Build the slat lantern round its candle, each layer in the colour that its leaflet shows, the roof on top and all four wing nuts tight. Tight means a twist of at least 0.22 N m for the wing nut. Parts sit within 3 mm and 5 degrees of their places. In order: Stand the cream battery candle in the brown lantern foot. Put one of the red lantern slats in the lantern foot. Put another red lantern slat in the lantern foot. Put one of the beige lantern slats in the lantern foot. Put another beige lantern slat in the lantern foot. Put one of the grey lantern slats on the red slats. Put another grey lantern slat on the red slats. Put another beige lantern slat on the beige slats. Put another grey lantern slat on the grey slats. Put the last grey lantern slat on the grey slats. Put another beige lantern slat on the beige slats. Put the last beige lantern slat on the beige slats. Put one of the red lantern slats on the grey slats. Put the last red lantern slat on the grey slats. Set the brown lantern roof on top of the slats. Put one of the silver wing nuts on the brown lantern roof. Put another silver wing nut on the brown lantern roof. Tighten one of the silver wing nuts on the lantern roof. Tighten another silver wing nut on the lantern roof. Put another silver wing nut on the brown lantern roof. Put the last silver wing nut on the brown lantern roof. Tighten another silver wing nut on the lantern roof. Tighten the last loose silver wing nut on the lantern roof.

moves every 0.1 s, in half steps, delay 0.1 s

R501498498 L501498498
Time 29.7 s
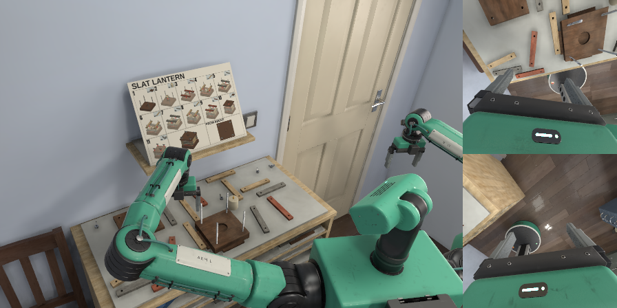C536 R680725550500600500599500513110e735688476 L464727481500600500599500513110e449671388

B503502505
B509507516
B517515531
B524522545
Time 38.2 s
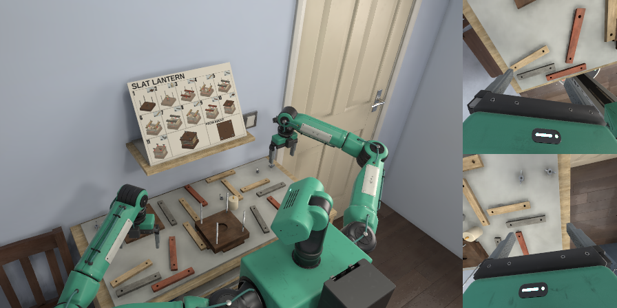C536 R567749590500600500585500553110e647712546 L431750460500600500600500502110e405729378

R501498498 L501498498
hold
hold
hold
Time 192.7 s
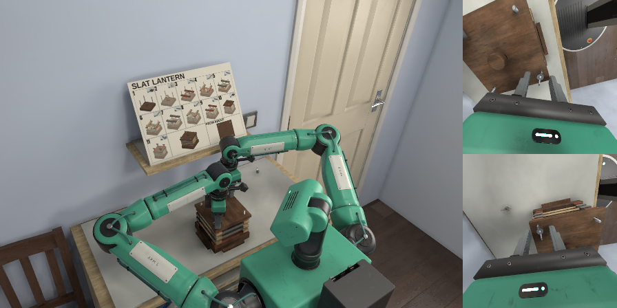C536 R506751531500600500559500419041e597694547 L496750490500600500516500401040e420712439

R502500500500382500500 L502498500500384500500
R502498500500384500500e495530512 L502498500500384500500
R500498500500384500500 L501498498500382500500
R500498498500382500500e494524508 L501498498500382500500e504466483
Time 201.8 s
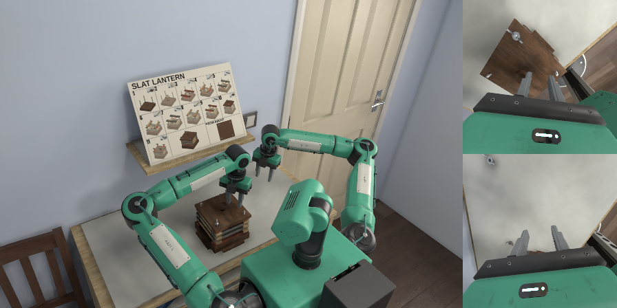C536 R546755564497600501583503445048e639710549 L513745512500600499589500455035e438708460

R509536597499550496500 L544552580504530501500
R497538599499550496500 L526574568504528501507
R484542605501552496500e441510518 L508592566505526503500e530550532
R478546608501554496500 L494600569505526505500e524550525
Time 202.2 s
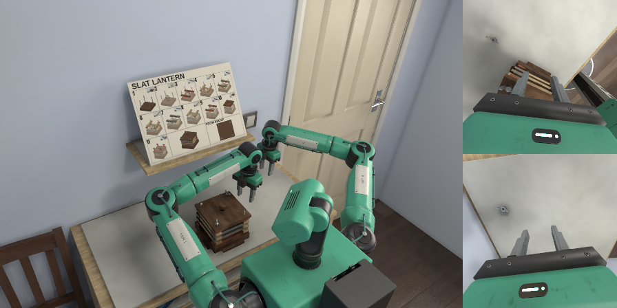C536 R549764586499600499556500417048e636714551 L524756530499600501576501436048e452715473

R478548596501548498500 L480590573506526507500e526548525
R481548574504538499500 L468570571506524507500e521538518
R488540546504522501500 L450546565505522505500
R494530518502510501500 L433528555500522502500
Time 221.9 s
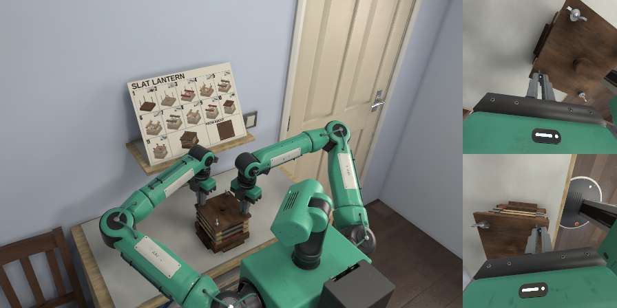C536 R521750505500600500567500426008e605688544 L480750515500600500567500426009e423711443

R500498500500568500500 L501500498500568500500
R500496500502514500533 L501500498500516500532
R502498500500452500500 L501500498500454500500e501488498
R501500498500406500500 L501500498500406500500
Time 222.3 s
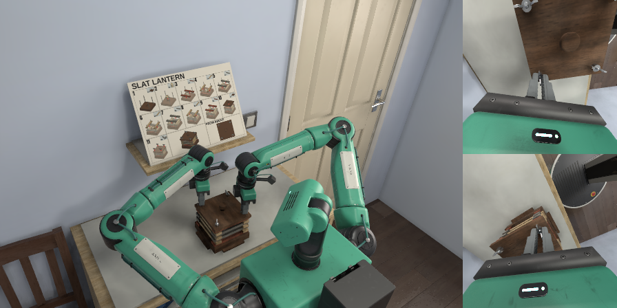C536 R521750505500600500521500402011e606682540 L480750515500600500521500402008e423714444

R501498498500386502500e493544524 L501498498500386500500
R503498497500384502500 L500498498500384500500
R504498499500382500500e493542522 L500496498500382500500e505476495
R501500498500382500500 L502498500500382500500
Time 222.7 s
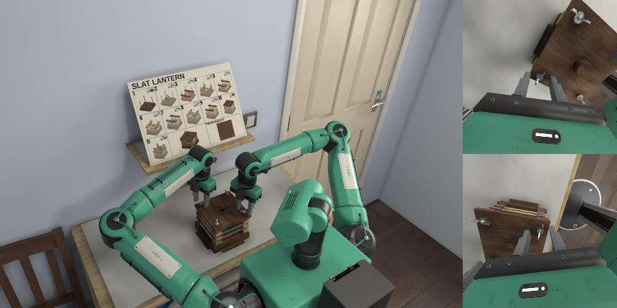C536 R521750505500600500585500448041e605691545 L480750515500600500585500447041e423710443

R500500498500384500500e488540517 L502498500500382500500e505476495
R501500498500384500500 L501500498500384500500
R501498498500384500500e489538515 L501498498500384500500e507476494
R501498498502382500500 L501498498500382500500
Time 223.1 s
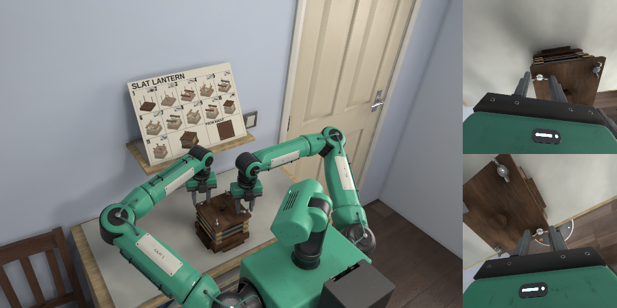C536 R521750506500600500597500523041e603699549 L480750515500600500597500523041e424704441

R500498498502384500500e486536511 L502496500500384500500
R500500498500392500478 L502498500500392500478e509474496
R500500498500434500500 L501498498500434500500
R501500498500478500500 L501498498502478500500
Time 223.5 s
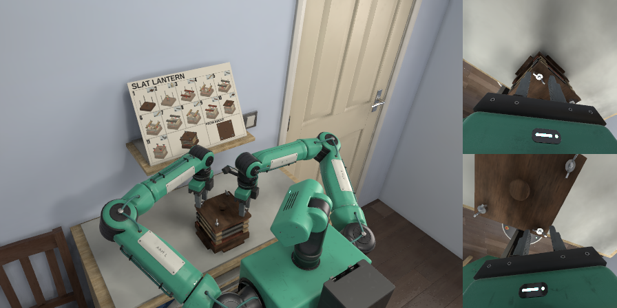C536 R521750506500600500534500594031e600707552 L480750515500600500534500594027e426698440

hold
L501498498500500500500
hold
hold
R501498498500548500490 L501498498500550500490
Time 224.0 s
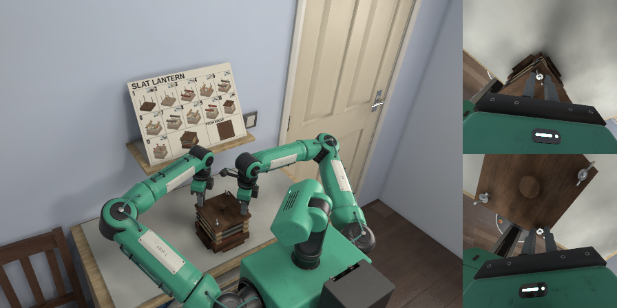C536 R521750505500600500525500597019e600708552 L480750515500600500525500597019e426697439

R501498498500598500500e508472492 L501498498500600500500
R501498498500616500500 L500500498500616500500
R501498498500618500500e509464487 L502498500500618500500e496526509
R501498498500616500500 L502498500500616500500
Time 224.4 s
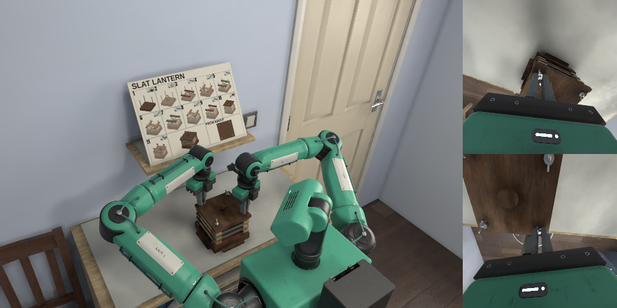C536 R521750505500600500575500566008e602703551 L480750515500600500575500566008e425702441

R502498500500616500500e509464486 L502498500500616500500
R501498498500618500500 L502498500500618500500
R501498498500618500500 L501498498502618500500e496524507
R501498498500616500500e507462480 L501500498502618500500
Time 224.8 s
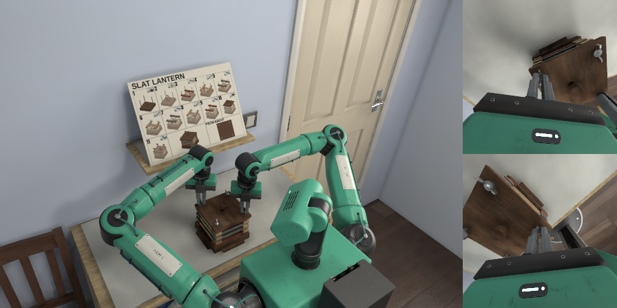C536 R521750505500600500599500483008e604694547 L480750515500600499599500483008e424707443

R500496498502618500500 L501500498500618500500
R500496498502618500500 L501500498498616500500e501522512
R500498500500608502500 L501498498500608500500
R500498500500568502500 L501498498500568500500
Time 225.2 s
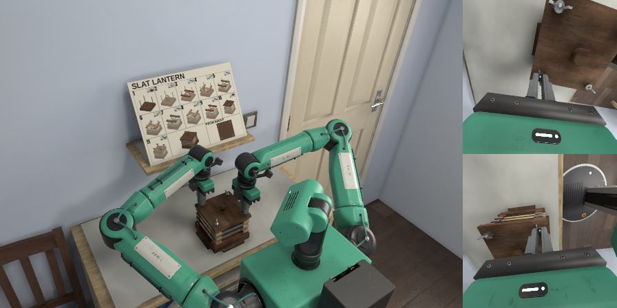C536 R521750505501600500558499418008e605685543 L480750515500600500558500418008e423712444

R500498500500516500533 L501500498500516500533
R500498500500454500500e496514509 L501500498500454500500
R502498500500404500500 L501498498500404500500
R502500500500386500500e493544524 L502496500500386500500e503478495
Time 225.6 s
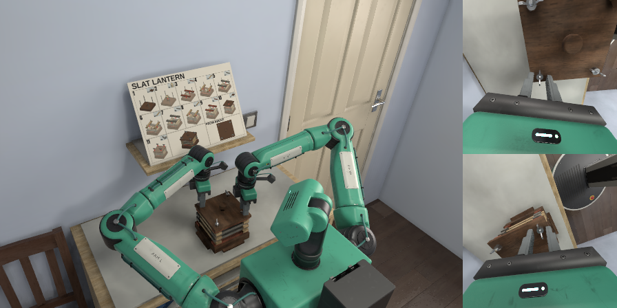C536 R521750505500600500536499407037e606684542 L480750515500600500535500407037e423713444

R502500500500382500500 L502498500500384500500
R501498498500382502500e491542521 L501498498500382500500e504476493
R501498496500384500500 L501498498500382500500
R501498496500384500500e488540517 L501496498500382500500
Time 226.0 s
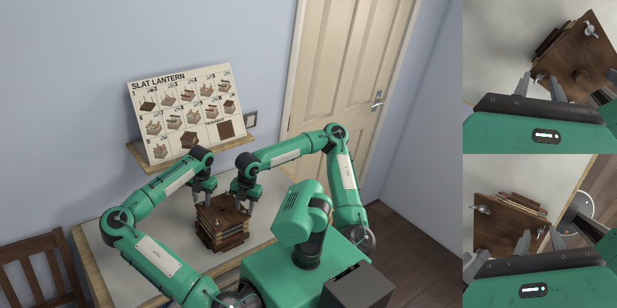C536 R521750506500600500595500468041e604693547 L480750515500600500595500468041e424708443

R501500498500382500500 L501500498500384500500
R502500500500382500500e491538514 L500498500500384500500e507474494
R502498500500384500500 L502498500500384500500
R502498500500384500500 L501496498500382500500
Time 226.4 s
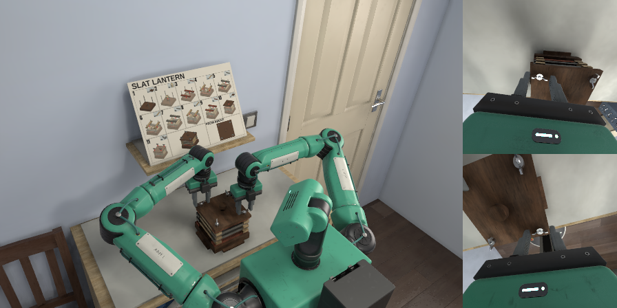C536 R521750506500600500584500555041e602701550 L480750515500600500584500554041e425703441

R501500498500392500478e488534511 L501498498500392500478e509476494
R501498498502434500500 L501498498500434500500
R501498498502478500500 L501498498502478500500
R501498498500496500500 L501498498502496500500
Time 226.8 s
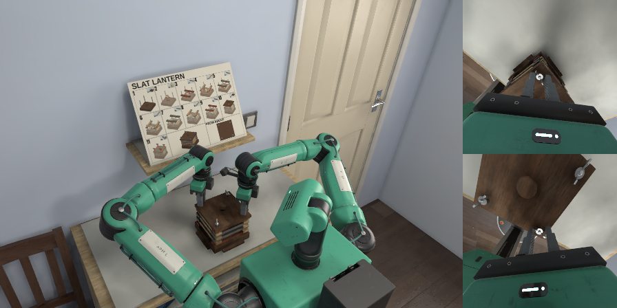C536 R521750506500600500526500597019e600708552 L480750515500600500526500596019e426697439

R502500500500508500490 L501498498500508500490
R502498500500550500500 L501498498500550500500
R502498500500594500500e508472492 L500500500500594500500
R500498500500616500500 L500500500500614500500
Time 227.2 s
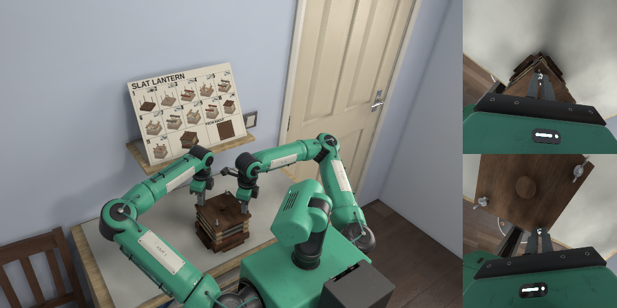C536 R521750506500600500531500595008e600707552 L480750515500600500532500595008e426699439

R502498500500618500500e509464487 L502500500500618500500e496526511
R502498500500618500500 L502500500500618500500
R501498498502616500500 L502498500502616500500
R501498498502618500500e508462484 L502498500502618500500e496524509
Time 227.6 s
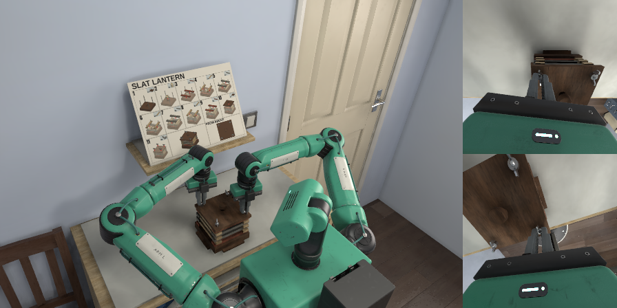C536 R521750506500600500596500528008e603699549 L480750515500600499596500528008e424705441

R501498498500618502500 L503498497500618500500
R500498498500616502500e510460481 L503498497500616502500
R500498498500616500500 L502500500500616500500
R500498498500618500500 L502500500500618500500e500520510
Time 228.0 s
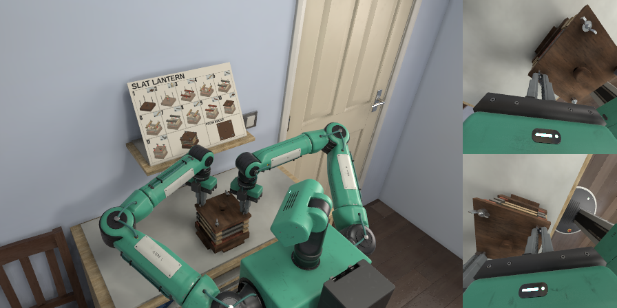C536 R521750506500600500582500443009e605690545 L480750515500600500582500442008e423710443

R500498500500610500500 L502500500500610500500
R502498500500568500500e503476485 L501498498500568500500
hold
hold
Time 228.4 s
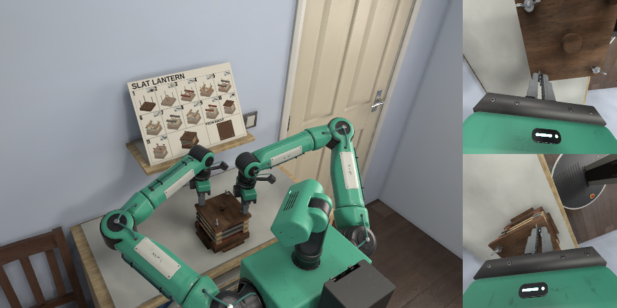C536 R521750505501600499522499402008e606683541 L480750515500600500521500402008e423714445

R502498500502500500500 L502498500500500500500
hold
hold
R500498498500450502533 L501498498500450500533
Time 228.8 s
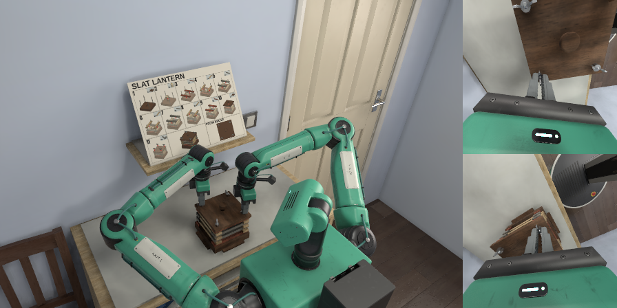C536 R521750505501600500520500402008e606682541 L480750515500600499520499402008e423714445

R500498498500400502500e493540524 L500498498500400500500e501484494
R502500500500384500500 L500500498500386502500
R503500497500384500500e491542523 L501498498500384502500
R501500498500384500500 L501498498500382500500
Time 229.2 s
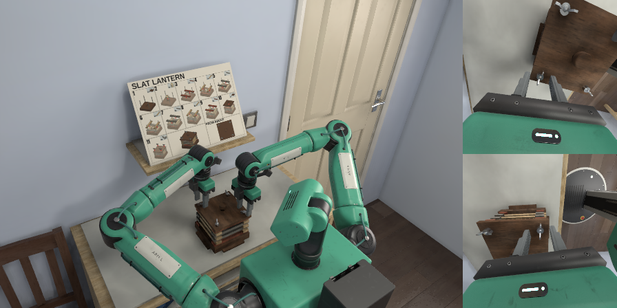C536 R521750506500600500564500423041e605689545 L480750515500600499563499423041e423711444

R501498498500382500500 L501498498502382500500e502478491
R500498498500382500500e487540515 L500498498502382500500
R500498498500384500500 L501498498500384500500
R501500498500384500500e487538513 L501498498500384500500e507478494
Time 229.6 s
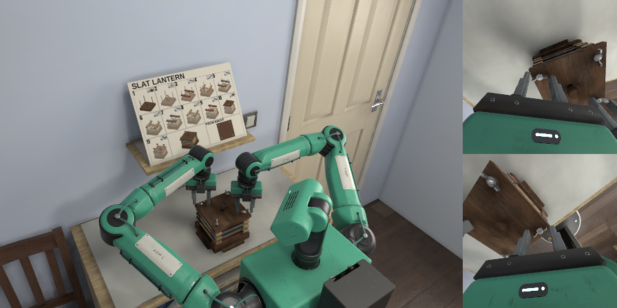C536 R521750506500600500599500513041e603698549 L480750515500600500599500512041e424706442

R501500498502384500500 L502500500500382500500
R501500498502384500500 L501498498500384500500e507476494
R501500498500392500478 L501498498500392500478
R502498500500434500500 L501498498502434500500
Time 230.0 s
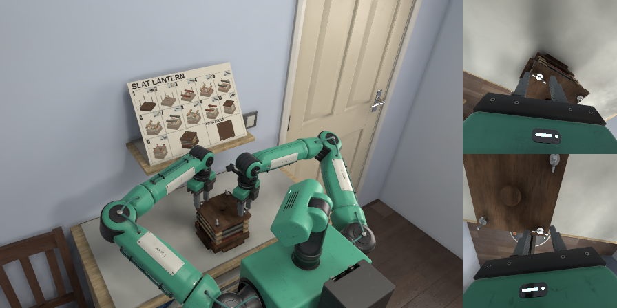C536 R521750505500600500552500585041e601706552 L480750515500600500552500585041e425700440

R502498500500476500500 L502498500502476500500
hold
R500500498500508500490e501492498 L501498498500510500490
R500500498500550500500e505480495 L501498498500552500500e499510504
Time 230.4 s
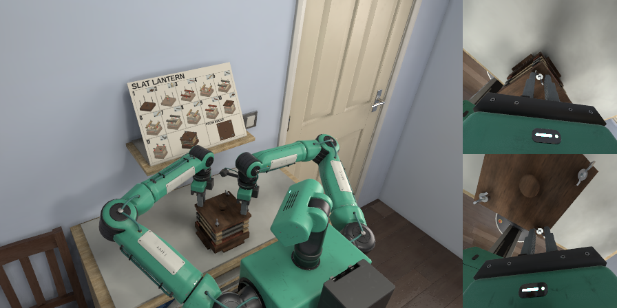C536 R521750506500600500524500597019e600709553 L480750515500600500524500597019e426698439

R501498498500596500497 L502498500500594500497
R501498498500614500500 L502498500500614500500
R501498498500616500504e507464488 L502498500500616500504e495528512
R501498498500618500500 L502498500500618500500
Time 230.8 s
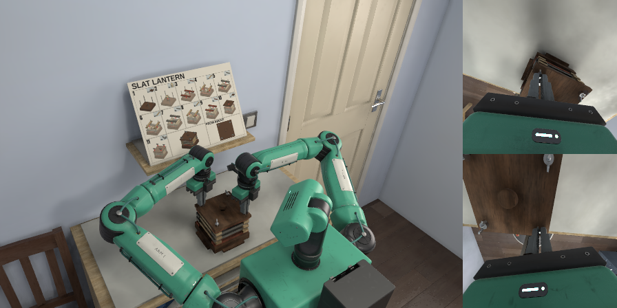C536 R521750506500600500567500574005e602704551 L480750515500600500567500575005e425702441

R501496498500618500500e509462486 L502498500500618500500e496526511
R501498498500616500497 L502500500500618500500
R501498498500616500500e508464484 L504500499500616500500e498524509
R500498498500616500500 L504500499500616498497
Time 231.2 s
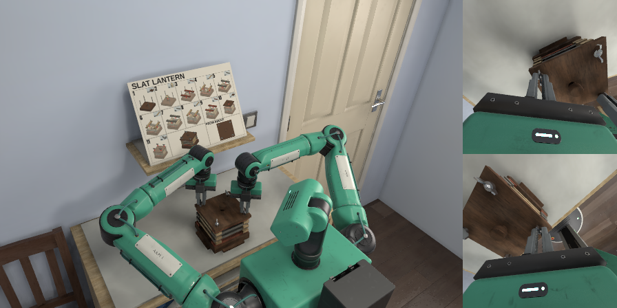C536 R521750505500600500599500483009e604695548 L480750515500600500599500483009e424708443

R500498500500616500503e507462480 L503498497500618500500
R500498500500618502500 L501498498500618500504
R500498498502610501500 L501498498500608500500e500518508
R500498498502568500500 L501498498500568498500
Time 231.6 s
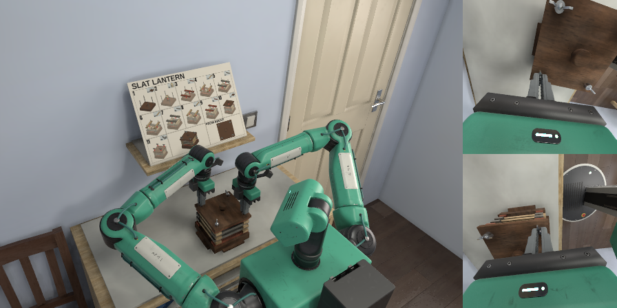C536 R521751505500600499549499413008e606686543 L480750515500600500548500413007e423713444

R500498500500514500533 L501498498500516500532
R500498500500454502500 L500500498500454500500
R502498500500406502500e494534520 L501500498500406500500e501484496
R504500499500386500500 L501498498500386500500
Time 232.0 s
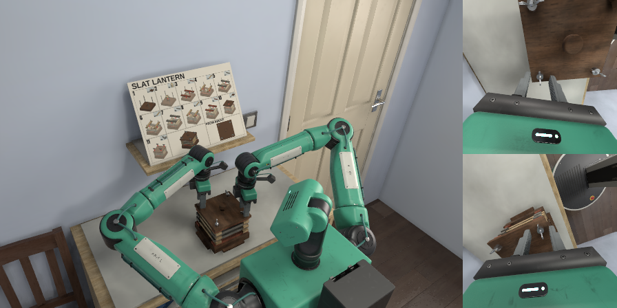C536 R521750505500600500536500407041e606685542 L480750515500600500535500406041e423714444

R501498498500384500500 L501496498500382500500
R501498498500382500500e488542519 L500498498500382500500e502478493
R500500500502384500500 L500498500500384500500
R501500498502382500500e489538515 L501498498500382500500
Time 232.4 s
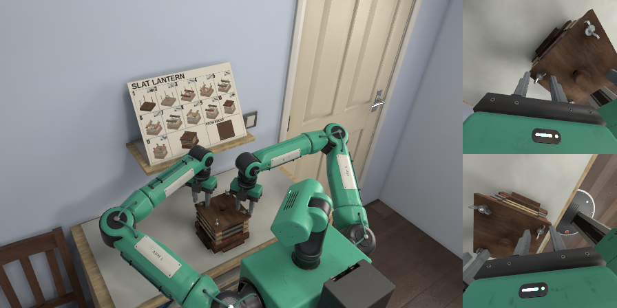C536 R521750506500600500595500468041e604694547 L480750515500600500595500468041e423709443

R501498498500382500500 L501500498500384500500e504478493
R501498498500384498500 L501498498500384500500
R501500498500384500500 L501498498500382500500
R501500498500384500500e488536511 L501500498500384500500e507474494
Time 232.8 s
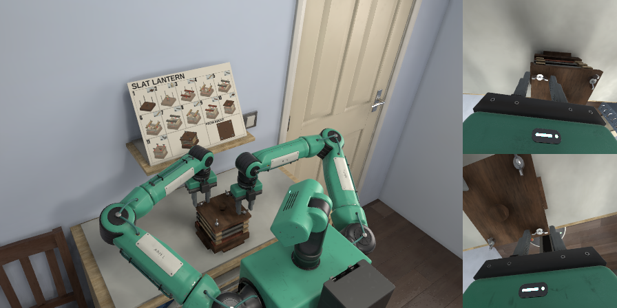C536 R521750506500600500584500555041e602702550 L480750515500600500584500554041e424703441

R501498498500392500478 L502498500500392500478
R501498498500434500500 L501496498500434500500
R501500498500478500500 L501498498502478500500
L500498498
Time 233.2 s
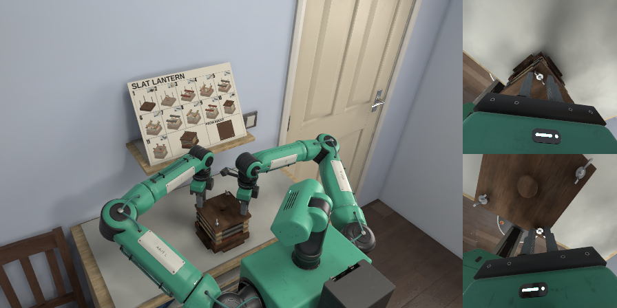C536 R521750505500600500526500597019e600709552 L480750515500600500526500596020e426699440

R500498498
hold
hold
R502498500502550500490e505482495 L502498500500550500490
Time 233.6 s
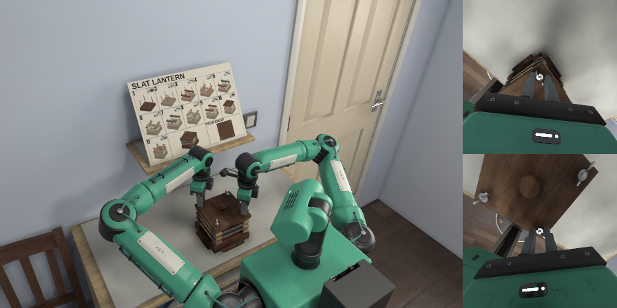C536 R521750505500600500524500597019e600709552 L480750515501600500525499597019e425699439

R502500500502600500500 L502498500500600502500e496522511
R502500500500616500500 L501498498500616500500
R502500500500618500500e512468489 L501498498500618500497e495528512
R502498500500618500500 L501500498500618500500
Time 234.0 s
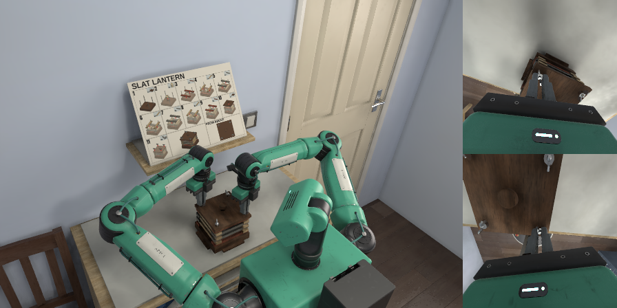C536 R521751505500600500574500567008e601703551 L480750515500600500575500566009e425702441

R501498498500616500500e511464485 L501500498500616500504e496526511
R501498498500616500500 L501500498500616500500
R501498498502616500500 L501500498500616500500
R500498498502618500500e508462482 L502500500500618500500e497522513
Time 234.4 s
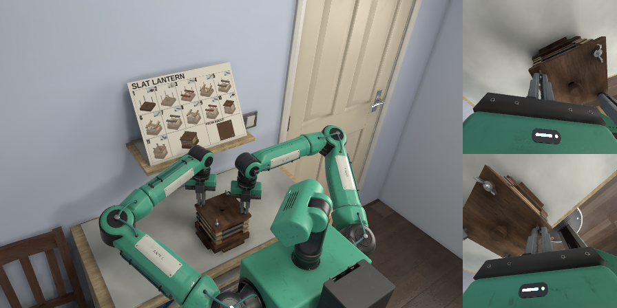C536 R521751506500600500599500484008e604695548 L480750515500600500599500483005e423708442

R500498498500618502500 L502500500500618500500
R500496500500616502500e509460479 L503500497500616500497
R500496500500608500500 L503500497500608500500
R500496500500568500500 L501500498500568500504
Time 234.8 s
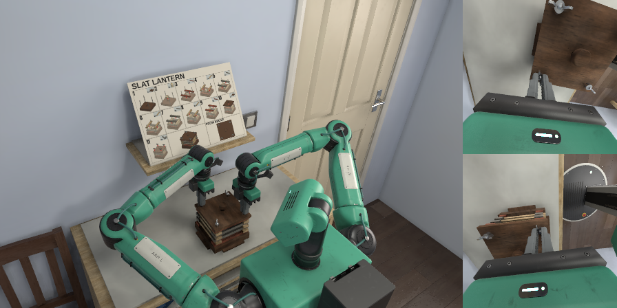C536 R521751505500600500558500419008e606686543 L480750515500600499558499418008e423713444

R500498500500516500533 L501498498500516500536
R500498500502454501500 L501498498500454500500e501488496
R501498498500406502500e494534518 L502498500500406500500
R503500497500386500500 L501498498500386500500
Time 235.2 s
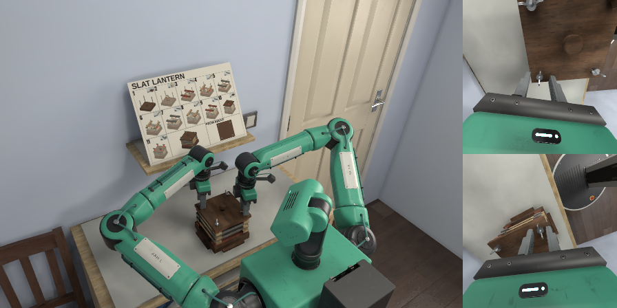C536 R521750506500600500536500407037e606685542 L480751515500600499536499407041e423714444

R502500500500382500500e489542523 L500498498500382500500e502480493
R500500498500382500500 L500498498500384500500
R500498498500384500500 L501498498500384500500
R501498498500384500500e490540517 L501498498500382500500e505478495
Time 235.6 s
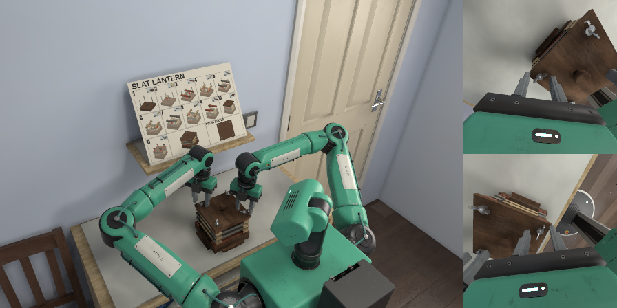C536 R521750506500600500595500469041e604694547 L480751515500600499595500468041e423709443

R502498500500384500500 L502498500500384500500
R501500498500384500500e489536513 L501498498500384500500
R501500498500384500500 L501498498500382500500e506474492
R501498498502382500500 L500498498500382500500
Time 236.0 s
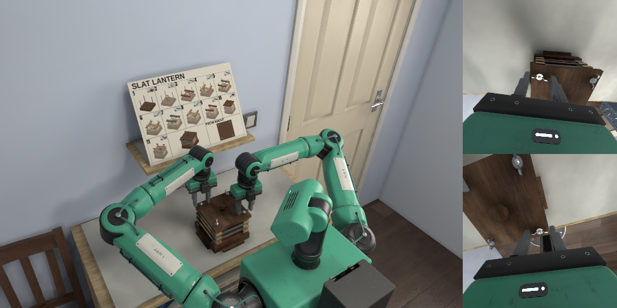C536 R521750506500600500584500554041e602702550 L480751515500600500584500554041e424704441

R501498498500392500478 L502498500500392500478
R501500498500432500500e493520506 L501498498500432500500
hold
L501498498
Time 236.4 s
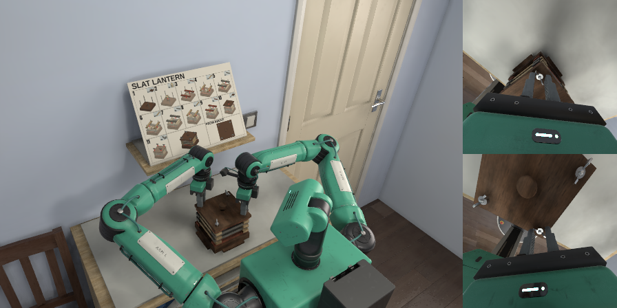C536 R521750506500600500526500597019e600709552 L480751515500600500526500597019e426699440

R502498500500508500490 L501498498500508500490
R500498500500550500500 L502498500500550500500e499510504
R500498498500594500500 L501498498502596500500
R500498498500614500500e510466489 L501498498502614500497
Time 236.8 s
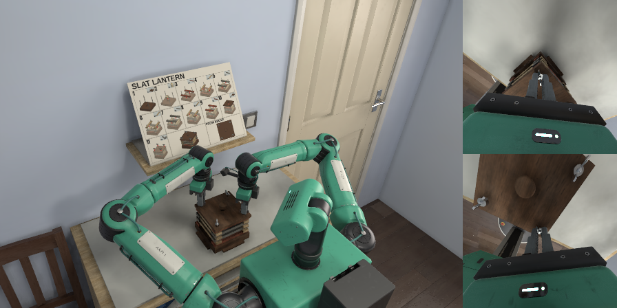C536 R521751506500600500540500592009e600707552 L480751515500600500540500592009e425700440

R501498498500618500500 L501498498500616500500
R501498498500618500500 L502498500500616500504e499522513
R502498500500616500500 L502500500500616500500
R501498498502616500500e509462486 L501500498500618500500
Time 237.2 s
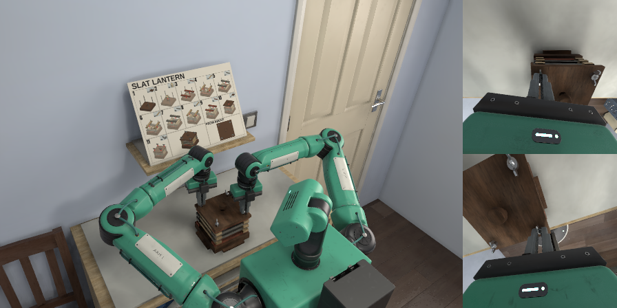C536 R521751506500600500596500528009e603700549 L480750515501600500596500528009e424705441

R501498498502616500500 L501500498500618500500
R501498498500616500500e508462482 L501498498500616500497e498522509
R501498498500618502500 L502498500500618500500
R501498498500618502500e507462480 L502498500502616500500
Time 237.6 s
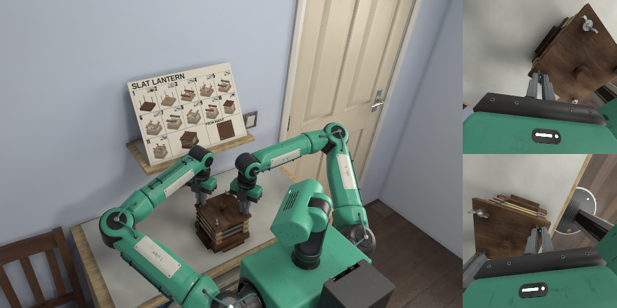C536 R521751505501600500582499442009e605691546 L480751515500600499581500442005e423711443

R501498498500608500500 L501498498502608500504
R502498500500568500500 L501500498500568500500
R502498500500524500500 L501500498500524500500
L501498498500504500497
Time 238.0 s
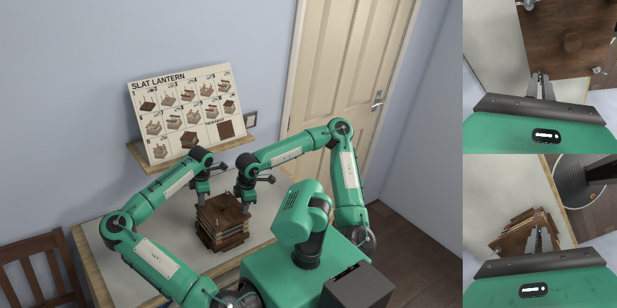C536 R521751505500600500522500402009e606684542 L480750515500600500522500402009e423715445

L501498498
hold
L501498498500498500504
hold
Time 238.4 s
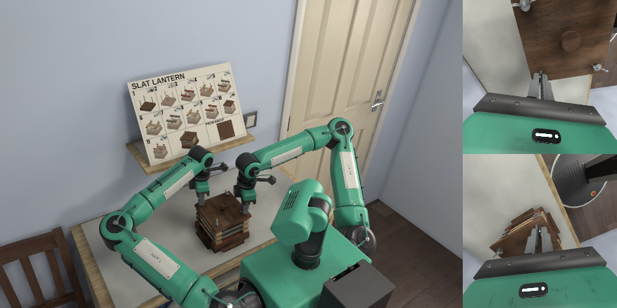C536 R521751505500600500520499402009e606684542 L480751515500600500520500402005e423715445

hold
hold
R501498498500450500533e496516509 L502498500500452500533e504486499
R501498498500400500500 L502498500500402500500
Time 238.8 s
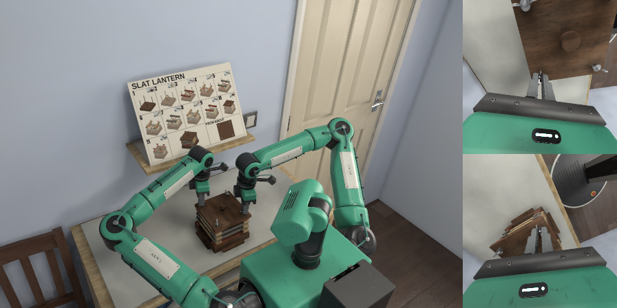C536 R521751505500600500521500402009e606684542 L480750515500600500520500402008e423715444

R502500500500384500500 L502498500500384500500
R500500500500384500500e491542521 L501500498500382500500e503480495
R500500498500384500500 L501500498500382500500
R501498496500384502500e490538517 L501496498500384500500e505476495
